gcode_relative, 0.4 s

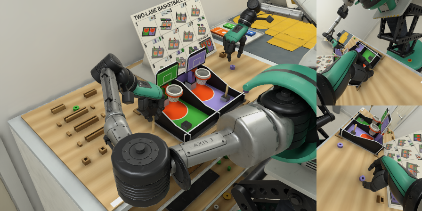R 490 -336 70, -7 1 -100, 17 99 0, 25, tips 15 19 125, 15 75 126, 6 43 74, -10 40 66, -21 39 59. L 387 247 133, 0 -7 -100, 36 93 -7, 0, tips 15 -38 124, 16 -57 125, 7 -45 65, -10 -42 57, -22 -41 52. Base. Camera -109 700 707, 57 -54 -62, -69 -72 0

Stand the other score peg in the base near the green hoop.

T1 G91 G1 X0.0 Y0.0 Z0.0 A0.0 B0.0 C0.0 S24.6
T2 G91 G1 X-17.0 Y-70.1 Z-0.5 A-0.1 B-0.2 C-5.3 S0.4
